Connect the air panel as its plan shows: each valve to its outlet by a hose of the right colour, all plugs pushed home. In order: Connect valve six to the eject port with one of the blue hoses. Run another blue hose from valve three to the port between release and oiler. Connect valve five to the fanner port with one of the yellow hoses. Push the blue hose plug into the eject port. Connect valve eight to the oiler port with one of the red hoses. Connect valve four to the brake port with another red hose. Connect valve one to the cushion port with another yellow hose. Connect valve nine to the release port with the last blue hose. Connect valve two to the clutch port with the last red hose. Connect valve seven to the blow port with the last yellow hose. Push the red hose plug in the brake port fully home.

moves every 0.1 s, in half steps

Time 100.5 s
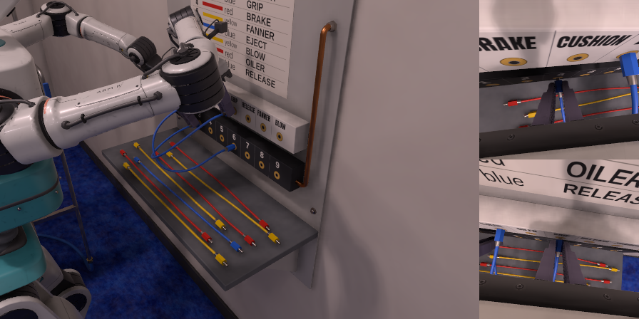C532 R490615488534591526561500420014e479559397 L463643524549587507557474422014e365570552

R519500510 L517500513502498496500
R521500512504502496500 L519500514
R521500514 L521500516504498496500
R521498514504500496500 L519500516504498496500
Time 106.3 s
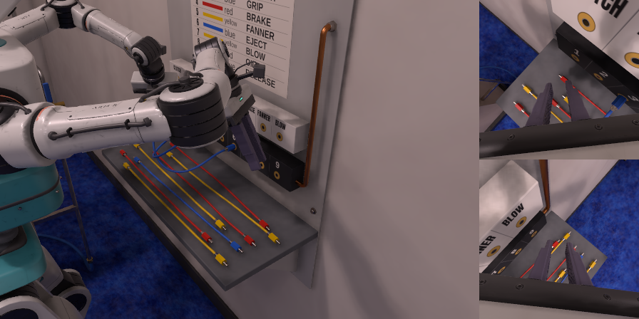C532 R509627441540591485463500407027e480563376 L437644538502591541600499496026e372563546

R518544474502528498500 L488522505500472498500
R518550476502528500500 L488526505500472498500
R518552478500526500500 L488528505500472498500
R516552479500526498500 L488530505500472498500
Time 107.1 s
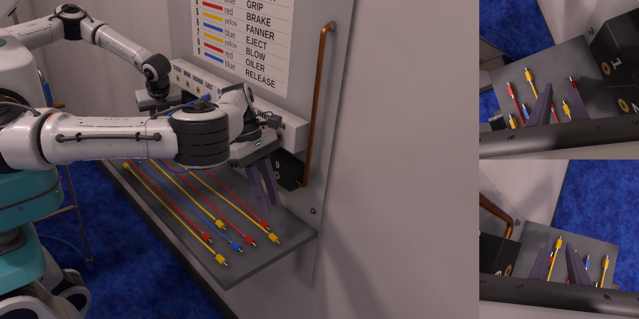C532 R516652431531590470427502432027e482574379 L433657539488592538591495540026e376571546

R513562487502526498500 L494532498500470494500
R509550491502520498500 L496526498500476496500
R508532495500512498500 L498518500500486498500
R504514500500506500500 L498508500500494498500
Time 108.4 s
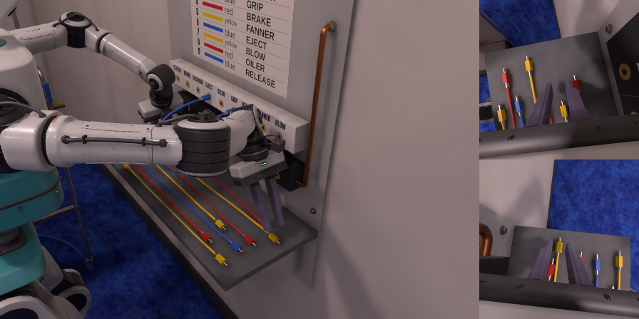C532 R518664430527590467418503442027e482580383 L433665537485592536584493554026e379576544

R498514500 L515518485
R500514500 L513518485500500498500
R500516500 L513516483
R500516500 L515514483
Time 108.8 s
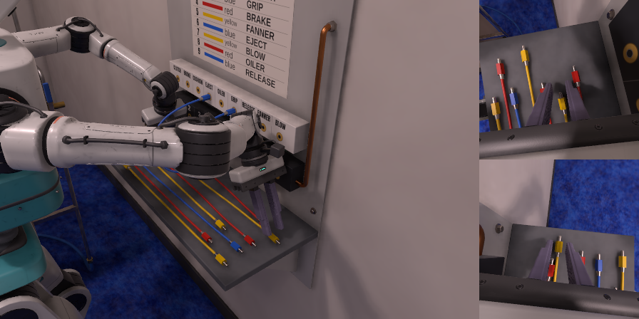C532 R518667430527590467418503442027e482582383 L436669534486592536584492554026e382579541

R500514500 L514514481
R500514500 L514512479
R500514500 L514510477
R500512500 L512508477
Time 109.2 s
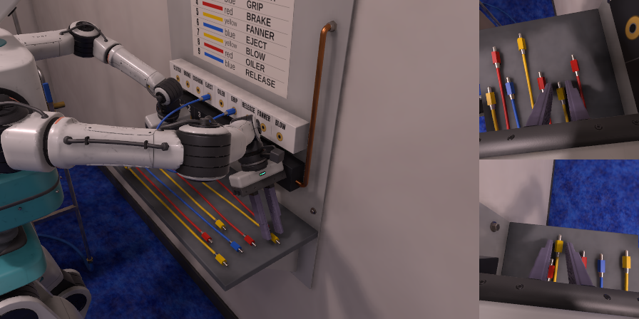C532 R518670429527590467418503443027e482583384 L439671529486592536584492554026e386581538

R500510500 L508506481
R500506500 L505504486
R500502500
hold
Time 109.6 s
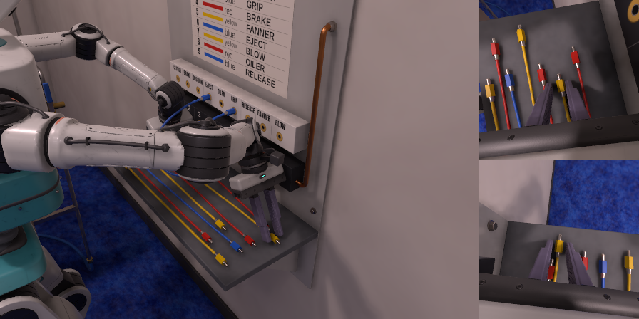C532 R518672429527590467418503442027e482584384 L441672526486592536584492554026e388582536

hold
R500500500500500500473 L500502500500500500474
hold
hold
hold
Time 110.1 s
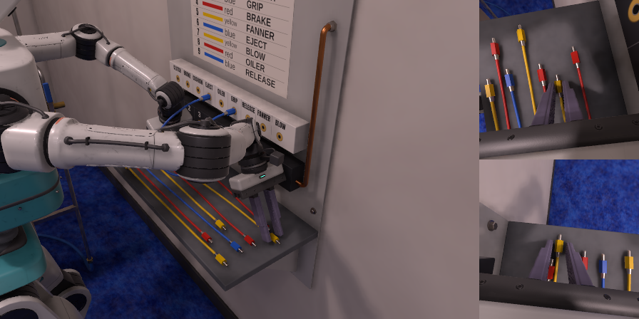C532 R518672430527590467418503442018e482584384 L441672526486592536584492554015e388582536

hold
hold
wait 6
R494482502500498500500 L496486502
R487462509500496500500 L489470509498502500500
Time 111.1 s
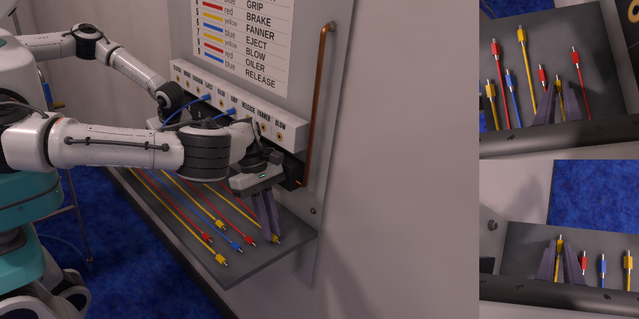C532 R518670430527590467419503442014e482583384 L440671526486592536584492554014e388582536

R472454522500496500500 L474464524498504502500
R455456534500496500500e501474516 L461468537498504502500
R445466535500494500500 L453476538498504502500
R442474525500492500500 L448480528498506504500
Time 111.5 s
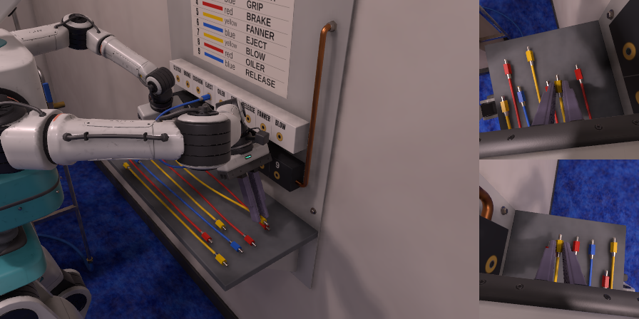C532 R509661436529590468421504439014e482578386 L433664533486593535586493551014e379576544

R439482495498490502500 L448482500498508504500e464476523
R437488467498486504500 L448482472498510504500
R432492449498482504500 L442482453498514506500
R429490448496480504500 L437482447497516506500
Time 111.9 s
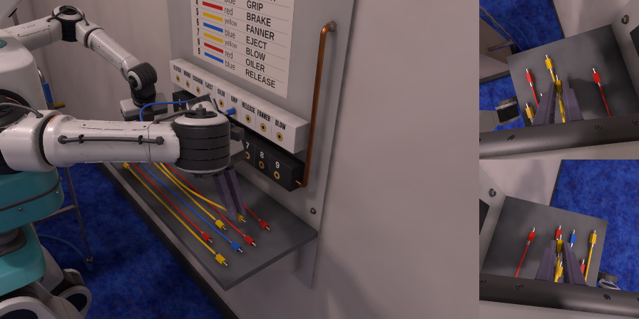C532 R494658431531591471429503430014e482577378 L420660529486593535590497544014e373572548

R442486457494478502500 L446478456496520504500
R459480469496476502500 L461474463498528498500
R470462480498474502500 L475460464501542490500
R477446486498472502500 L481444467501542490500
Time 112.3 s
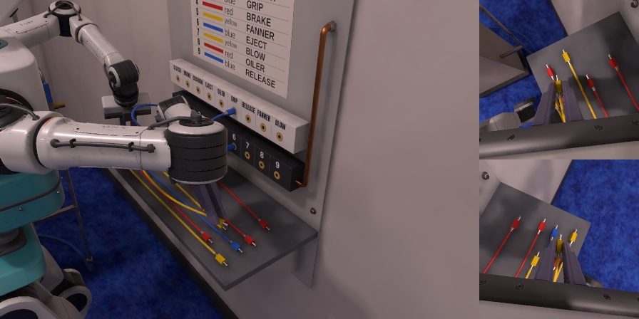C532 R484652424535590476443500418014e480574370 L411654520488593536596501529014e370568549

R485436491498470502500e491466465 L493436468498534498500
R491432493498468500500e489464465 L503434468498536500500
R492428495500468500500 L509434467500536502500
R492430501500468500500 L513440469502536500500
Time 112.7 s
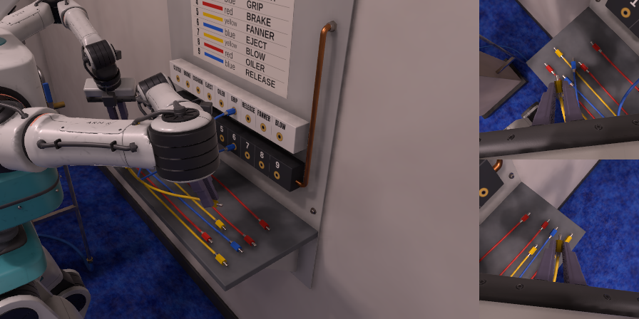C532 R481637423540591485465500406014e477568361 L410639513500593537600500501014e368559548

R497438506500468500500 L520450470500536500500
R501444508498470500500 L526458470500534500500
R505448514500470500500 L537462463500534500500
R509448517500470500500 L547464458500536500500
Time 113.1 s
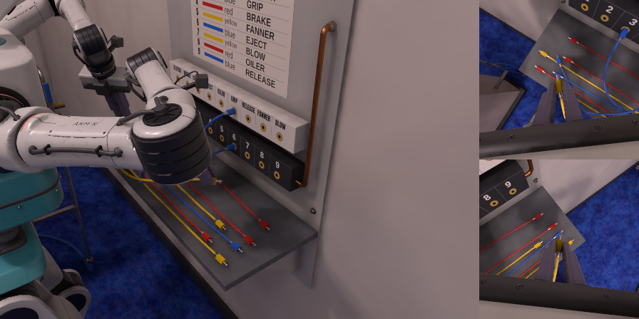C532 R481624425542591495489500401014e475564356 L416629506510593536597499474014e371553545

R512450521500470500500 L552468454500538500500
R514452525500468500500 L556470451500538500500
R518456529500468500500 L560474453500536500500
R519464531500470500500 L562478455498534498500
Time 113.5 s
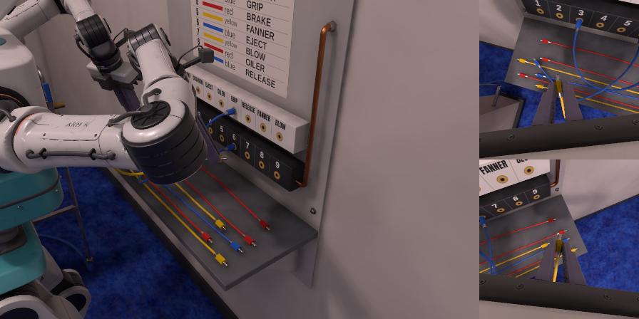C532 R485613430542591505513500401014e473562354 L428622495519593532585500448014e378551538

R519472533500472498500 L561484459498530498500
R517480533500474498500 L559490465500528498500
R517492537502474500500e500496504 L562498473500526498500
R519502541502472500500e501498508 L567508482500522498500
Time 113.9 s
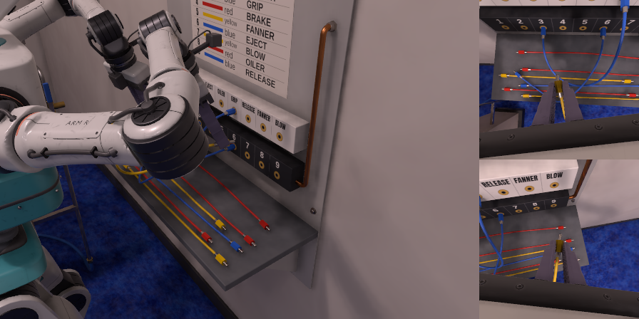C532 R489609437540591514534500406014e474561355 L442620487526593526572500430014e385552533

R520504549500474500500 L574518494500520500500e526514478
R523506554500476500500 L583526503500520500500
R524508552500478500500 L581532513500516498500
R526510548502482500500 L576538522500512498500
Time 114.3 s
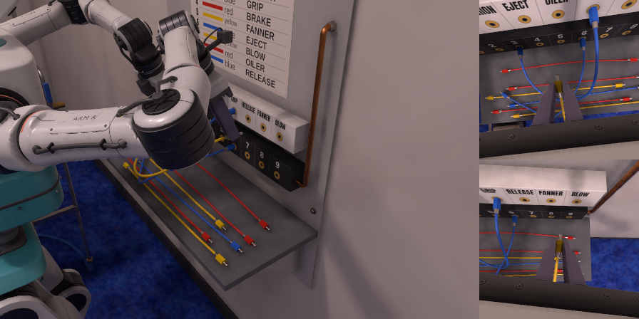C532 R494610448536591521551499414014e476561361 L459625487529593522561500421014e391556528

R528510544502486500500 L564540527
R531510540502490498500 L553544532500504498500
R531514538500494498500 L547552532
R531516536500496500500 L543556533
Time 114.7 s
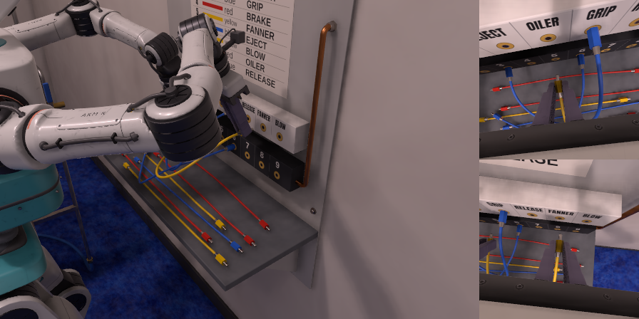C532 R501613457535591524558500419014e478562367 L472636494530593521558500418014e395564526

R526514526502496500500 L534548525
R517508517 L524534518
L511516509500500498500
R502500502
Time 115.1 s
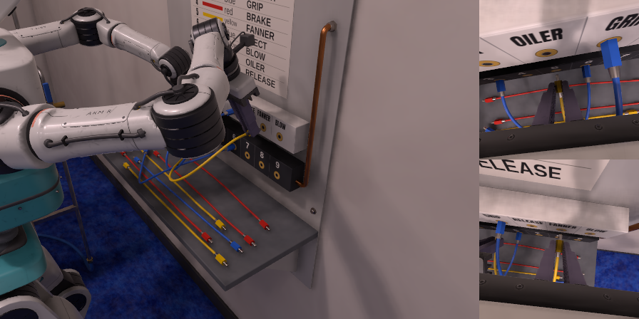C532 R505615462534590525560500420014e479563370 L478643498530593521558500418014e396569525

hold
hold
hold
R500498500
R502496502 L504498504
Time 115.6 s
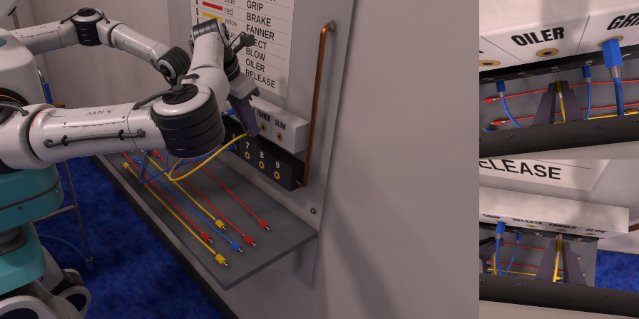C532 R505615462534590526560500420014e479563370 L478643498531593521558499418014e396569525

R506494505 L509496507
R506494505 L506496505
hold
R502500502 L502498502
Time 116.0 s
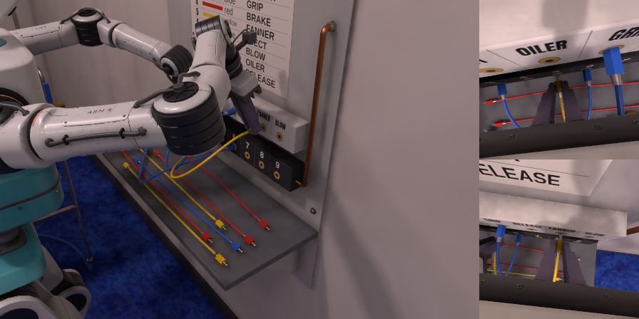C532 R506614462534590525560500420014e479562371 L479643499531593521558499418014e396569525

R504500502 L504500502
R504500504 L504500502
R504500504 L504500504
R504500504
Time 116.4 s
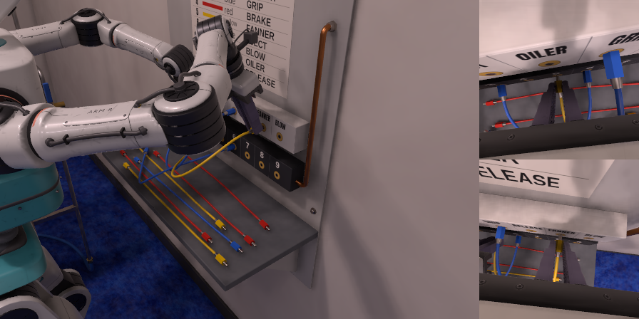C532 R507614463534591525560500420014e479562372 L480643499530593521558499418014e397569524

hold
hold
hold
hold
R504498504 L506498505
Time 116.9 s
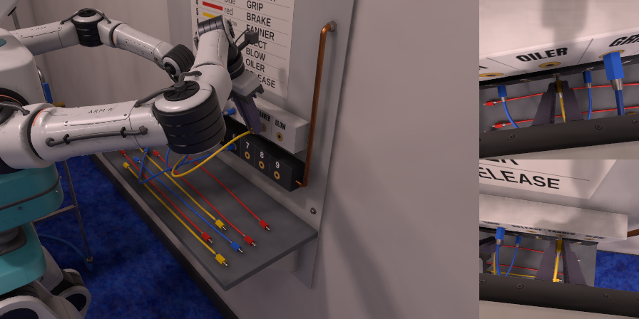C532 R507614463534591525560500420014e479563372 L480643499530593521558499418014e397569524

R508498505 L509498507502500498500
R511498507502500498500 L511498509
R513500509502500496500 L511498509
R513498509 L513498509504500496500
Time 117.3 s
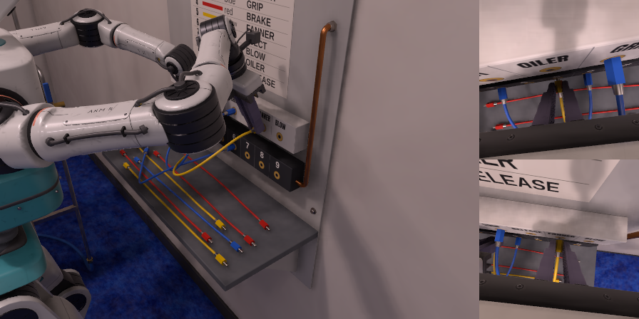C532 R508614464534591525560500420014e479563373 L481643500530593521558500418014e397570524

R515498511 L517498513
R519498512504502496500 L519498514
R521498514505500494500 L521498516
R519498514 L519498514503500494500
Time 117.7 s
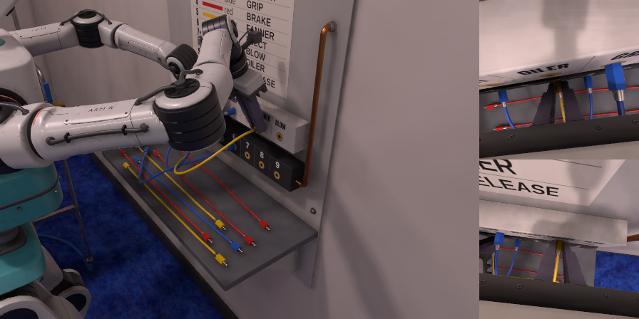C532 R509614465534591525560500420014e480563374 L482643501530593521558500418014e398570523

R521498516 L521498516
hold
L521498516
hold
hold
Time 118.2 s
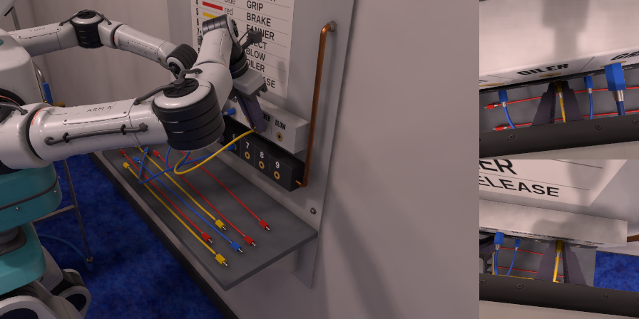C532 R509614465534591525560499420014e480563375 L482643501530593522558500418014e398570522

R517498513 L517498513
R513498509e497494492 L513498509502500494500
R506498503504502498500 L506498505502500496500
R502498500 L502498502500502498500
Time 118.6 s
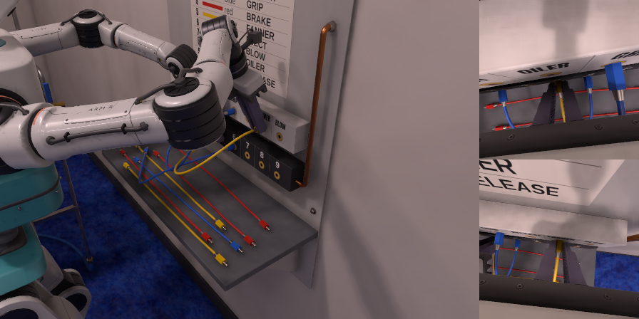C532 R509615465534590525559500420014e479562374 L482643501531593521558500419014e397570523

R498498496500500498500 L498498498
R494498495500500500500 L494498495500500500500
R491498493 L492498495
hold
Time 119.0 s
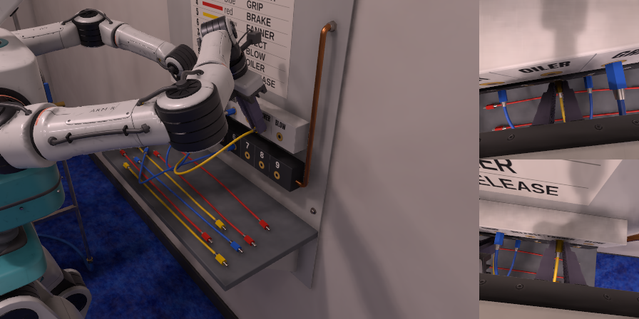C532 R509615465535590526560500420014e479562373 L482643501531593521558499418014e397570524

hold
R494498495496500502514 L496498496500500502514
R496498496 L498498496
hold
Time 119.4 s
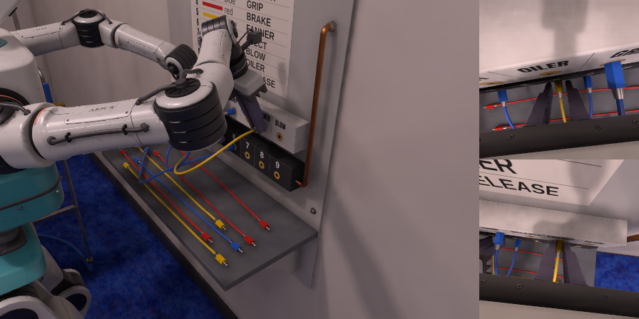C532 R509615465534590526560500420014e479562373 L482643501531593521558500418028e397570523

R496496496 L496496498
R489478491 L492480495
R483462485 L485464489
R479460484 L479456486
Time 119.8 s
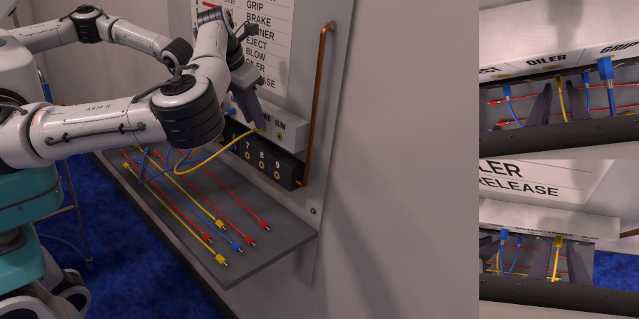C532 R507609462534591525560500420028e479560372 L479637499531593521558500418028e396567524

R476466482500502500500 L479458486
R482482479500506500500 L477470492500498500500
R488496479500510500500 L476482500500494500503
R494504476498516502500 L473488508500492502500
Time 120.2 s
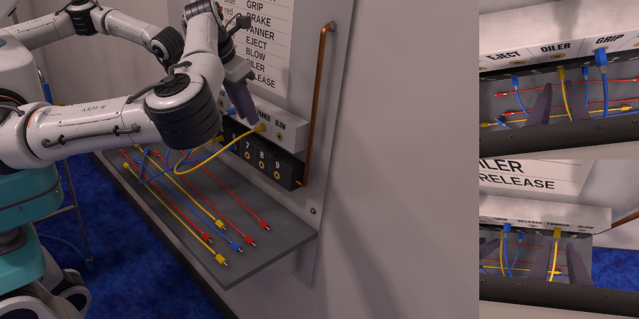C532 R503605458536590523555500416028e478559369 L474631498530593522560500420028e394563526

R498506472498520502503 L469490515498490502500
R502506470500524500500 L466490521500488500500
R503506468500528500500 L464492525500486500503
R505508467498532502500 L464494529500484500495
